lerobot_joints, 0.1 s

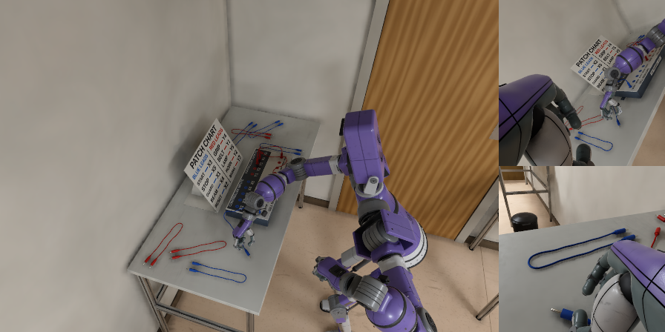R joints 79 25 -66 81 73 -48 20, 550 41 34, -25 40 -88, 85 53 0, 11, tips 17 29 106, 18 65 108, 7 44 74, -10 40 66. L joints 141 103 -67 106 135 -95 -28, 285 381 419, 16 -21 -96, -59 76 -27, 11, tips 17 -28 107, 17 -66 108, 7 -44 74, -10 -40 66. Torso joints 444. Base. Camera 488 958 1466, 3 -71 -70, -100 -4 -1
{"right_j1.pos": 79.3, "right_j2.pos": 25.5, "right_j3.pos": -66.2, "right_j4.pos": 80.8, "right_j5.pos": 73.0, "right_j6.pos": -47.9, "right_j7.pos": 19.9, "right_grip.pos": 11, "right_thumb_x.pos": 17.5, "right_thumb_y.pos": 28.8, "right_thumb_z.pos": 106.4, "right_index_x.pos": 17.6, "right_index_y.pos": 65.3, "right_index_z.pos": 107.9, "right_middle_x.pos": 6.7, "right_middle_y.pos": 43.8, "right_middle_z.pos": 73.5, "right_ring_x.pos": -9.9, "right_ring_y.pos": 39.9, "right_ring_z.pos": 65.6, "left_j1.pos": 141.3, "left_j2.pos": 103.1, "left_j3.pos": -66.9, "left_j4.pos": 106.2, "left_j5.pos": 134.8, "left_j6.pos": -95.5, "left_j7.pos": -28.5, "left_grip.pos": 12, "left_thumb_x.pos": 17.1, "left_thumb_y.pos": -28.4, "left_thumb_z.pos": 106.6, "left_index_x.pos": 17.5, "left_index_y.pos": -65.5, "left_index_z.pos": 108.1, "left_middle_x.pos": 6.7, "left_middle_y.pos": -43.7, "left_middle_z.pos": 74.2, "left_ring_x.pos": -10.4, "left_ring_y.pos": -39.9, "left_ring_z.pos": 65.7, "t1.pos": 444.0, "forward.pos": 0.0, "left.pos": 0.0, "turn_left.pos": 0.0}

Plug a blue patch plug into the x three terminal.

{"right_j1.pos": 77.5, "right_j2.pos": 24.1, "right_j3.pos": -66.9, "right_j4.pos": 78.6, "right_j5.pos": 71.6, "right_j6.pos": -45.9, "right_j7.pos": 18.8, "right_grip.pos": 11, "right_thumb_x.pos": 17.0, "right_thumb_y.pos": 29.2, "right_thumb_z.pos": 106.3, "right_index_x.pos": 17.9, "right_index_y.pos": 64.9, "right_index_z.pos": 107.5, "right_middle_x.pos": 6.6, "right_middle_y.pos": 43.9, "right_middle_z.pos": 73.7, "right_ring_x.pos": -9.9, "right_ring_y.pos": 39.9, "right_ring_z.pos": 65.7, "left_j1.pos": 141.3, "left_j2.pos": 103.1, "left_j3.pos": -66.9, "left_j4.pos": 106.2, "left_j5.pos": 134.8, "left_j6.pos": -95.5, "left_j7.pos": -28.5, "left_grip.pos": 12, "left_thumb_x.pos": 16.4, "left_thumb_y.pos": -29.0, "left_thumb_z.pos": 106.6, "left_index_x.pos": 17.5, "left_index_y.pos": -65.5, "left_index_z.pos": 108.1, "left_middle_x.pos": 6.7, "left_middle_y.pos": -43.8, "left_middle_z.pos": 74.3, "left_ring_x.pos": -10.4, "left_ring_y.pos": -40.7, "left_ring_z.pos": 65.2, "t1.pos": 444.0, "forward.pos": 0.0, "left.pos": 0.0, "turn_left.pos": 0.0}
